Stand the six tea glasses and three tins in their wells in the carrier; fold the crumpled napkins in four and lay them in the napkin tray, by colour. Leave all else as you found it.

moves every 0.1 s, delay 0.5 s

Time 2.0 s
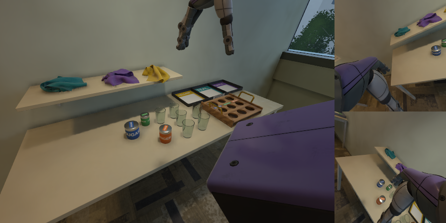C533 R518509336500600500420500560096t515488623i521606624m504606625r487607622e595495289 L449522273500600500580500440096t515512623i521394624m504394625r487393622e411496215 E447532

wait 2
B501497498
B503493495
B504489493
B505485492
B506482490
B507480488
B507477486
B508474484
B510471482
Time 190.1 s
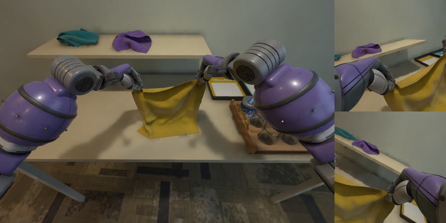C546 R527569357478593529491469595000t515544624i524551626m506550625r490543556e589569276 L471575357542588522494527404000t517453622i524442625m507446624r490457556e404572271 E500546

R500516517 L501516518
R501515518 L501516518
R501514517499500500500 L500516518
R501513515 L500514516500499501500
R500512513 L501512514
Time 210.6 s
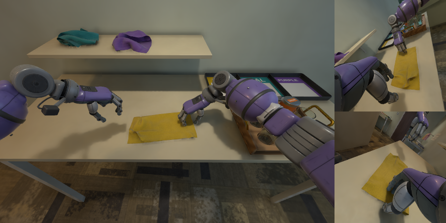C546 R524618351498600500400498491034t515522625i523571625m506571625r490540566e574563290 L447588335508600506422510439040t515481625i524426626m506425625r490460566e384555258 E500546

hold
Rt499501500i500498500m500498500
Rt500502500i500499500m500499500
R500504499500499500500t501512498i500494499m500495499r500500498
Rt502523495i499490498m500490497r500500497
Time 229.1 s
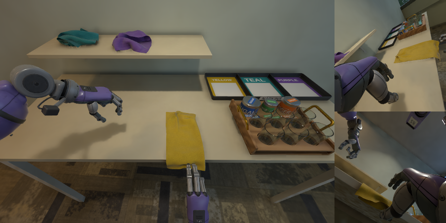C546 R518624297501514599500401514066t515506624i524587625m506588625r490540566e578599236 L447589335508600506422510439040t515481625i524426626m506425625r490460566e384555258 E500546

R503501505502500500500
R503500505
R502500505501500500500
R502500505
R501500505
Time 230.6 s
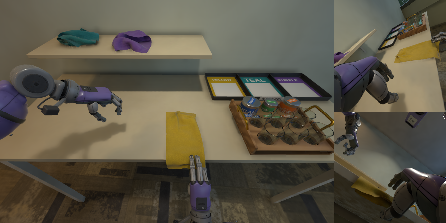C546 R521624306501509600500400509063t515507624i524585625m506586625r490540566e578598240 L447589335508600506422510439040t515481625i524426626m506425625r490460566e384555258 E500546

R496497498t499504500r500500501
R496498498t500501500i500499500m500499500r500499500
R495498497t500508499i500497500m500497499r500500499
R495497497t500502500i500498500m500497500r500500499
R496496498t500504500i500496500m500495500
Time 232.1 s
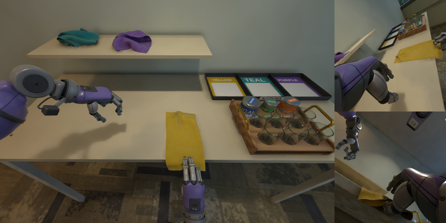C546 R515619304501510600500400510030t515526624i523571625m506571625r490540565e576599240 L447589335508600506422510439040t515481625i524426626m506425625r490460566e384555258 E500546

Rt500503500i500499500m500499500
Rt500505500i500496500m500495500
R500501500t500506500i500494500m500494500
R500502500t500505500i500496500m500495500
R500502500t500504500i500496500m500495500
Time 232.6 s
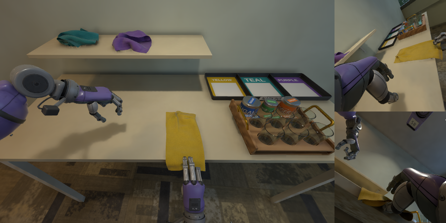C546 R515619304501509600500400509032t515523624i523570625m506570625r490540566e576599240 L447589335508600506422510439040t515481625i524426626m506425625r490460566e384555258 E500546

R500502500t500504500i500496500m500495500
Rt500504500i500496500m500495500
Rt500504500i500496500m500495500
Rt500504500i500496500m500495500
Rt500505500i500495500m500495500
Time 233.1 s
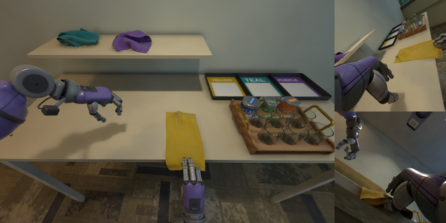C546 R515620304501509600500400509018t515530624i523564625m506564625r490540566e576599240 L447589335508600506422510439040t515481625i524426626m506425625r490460566e384555258 E500546

Rt499505500i500495500m500494500
Rt499505500i500495500m500494500
Rt500506500i500494500m500494500
Rt500508499i500494499m500494499
R500496501499500500500t500509499i500493499
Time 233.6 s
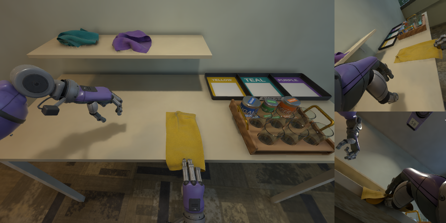C546 R515620304501509600500400509007t516535625i524558625m506556626r490540566e576599240 L447589335508600506422510439040t515481625i524426626m506425625r490460566e384555258 E500546

R500489503497500500500t501511496i498494498m499494497r500500499
R500480507494500500500t502524491i496490496m498488494r500500497
R501473510492500500500t504534484i495485494m497483490e519490506
R502470512491500500500t505537482i495484493m497482489r500500497e519488507
R502469514490500500500r500500497e518488506
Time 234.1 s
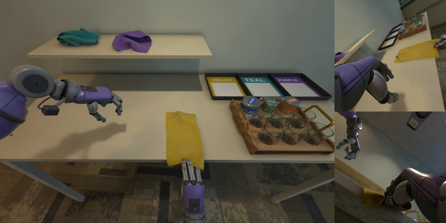C546 R515620304501510600500400510000t515537626i525552626m507551627r490540566e576599240 L447589335508600506422510439040t515481625i524426626m506425625r490460566e384555258 E500546

R503468517490500500500t504537482e515489507
R503470518490500500500t504537483i493487494r500500497e513489508
R504471519491500500500e511490510
R504472520491500501500i494485493r500501497e509490512
R504472520490500500500i499482492r500501497
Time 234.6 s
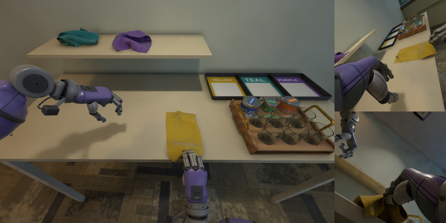C546 R516606310501525597500403525000t515539626i527548625m507550627r490540562e585594242 L447589335508600506422510439040t515481625i524426626m506425625r490460566e384555258 E500546

R503471521490500500500m497482489
R504472521490500500500r500501498
R505471520491500500500
R506471519491500500500r500502499e504486522
R506471520491500501500r500501500e503484524
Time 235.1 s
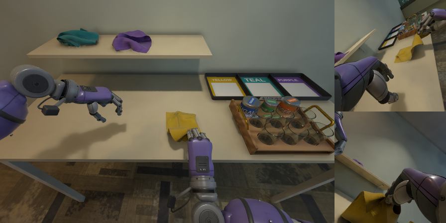C546 R518591320501543590500410543000t515539626i523550626m507550627r490541558e591588248 L447589335508600506422510439040t515481625i524426626m506425625r490460566e384555258 E500546

R507472520491500501500e502483523
R508473519491500500500
R509473519491500500500
R510473519492500500500
R510472519492500500500
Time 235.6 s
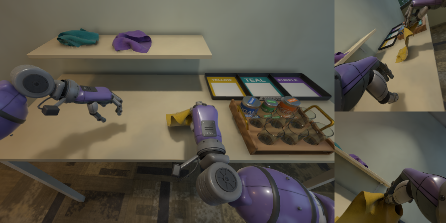C546 R520576331501559581501419559000t515540626i523550626m507550627r490543556e592582259 L447589335508600506422510439040t515481625i524426626m506425625r490460566e384555258 E500546

R510473518492500500500e502477521
R510472518491500500500e502475521
R511471517491500500500e500475519
R510469515493500500500
R511469512495500500500
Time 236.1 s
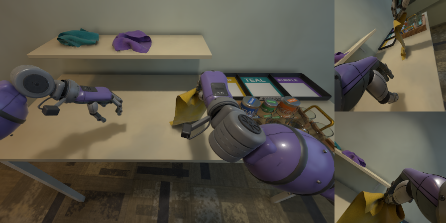C546 R525561341501571570501430571000t515540626i523550626m507550627r490543556e593572270 L447589335508600506422510439040t515481625i524426626m506425625r490460566e384555258 E500546

R511468510496500501500
R511470507496500500500
R512469506497500500500
R512468506497500500500e502477508
R510471505497500500500
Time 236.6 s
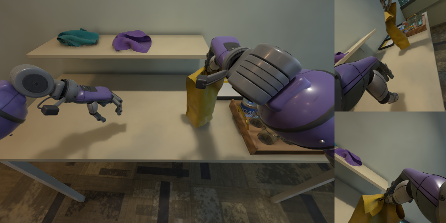C546 R530547349501580560501440580000t515540626i523550626m507550627r490543556e593561278 L447588335508600506422510439040t515481625i524426626m506425625r490460566e384555258 E500546

R509474505498500500500
R507479504498500500500
R505484503
R503489502499500500500
hold
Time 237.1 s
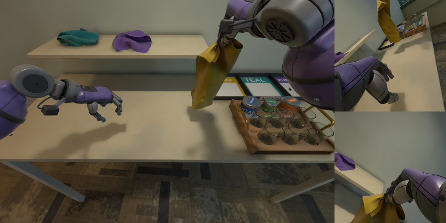C546 R537529352501584554501446584000t515540626i523550626m507550627r490543556e593547284 L447588335508600506422510439040t515481625i524426626m506425625r490460566e384555258 E500546

R501499500
hold
hold
hold
hold
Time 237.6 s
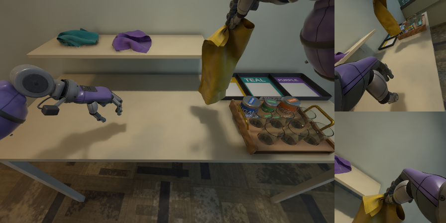C546 R540521354501585552501448585000t515540626i523550626m507550627r490543556e592542287 L447588335508600506422510439040t515481625i524426626m506425625r490460566e384555258 E500546

hold
hold
hold
hold
hold
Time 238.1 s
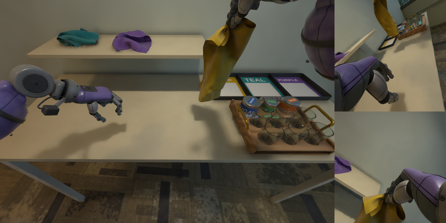C546 R540521354501585552501448585000t515540626i523550626m507550627r490543556e592543286 L447588335508600506422510439040t515481625i524426626m506425625r490460566e384555258 E500546

hold
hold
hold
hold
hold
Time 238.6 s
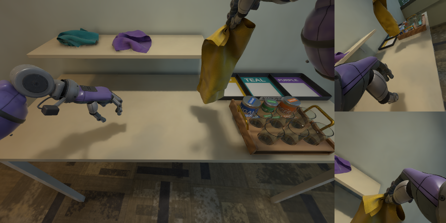C546 R540521354501585552501448585000t515540626i523550626m507550627r490543556e592543286 L447588335508600506422510439040t515481625i524426626m506425625r490460566e384555258 E500546

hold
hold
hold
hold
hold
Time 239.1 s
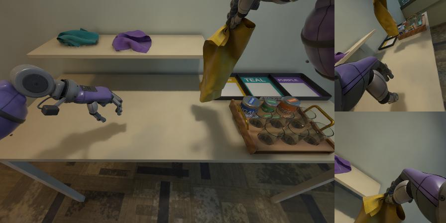C546 R540521354501585552501448585000t515540626i523550626m507550627r490543556e592543286 L447588335508600506422510439040t515481625i524426626m506425625r490460566e384555258 E500546

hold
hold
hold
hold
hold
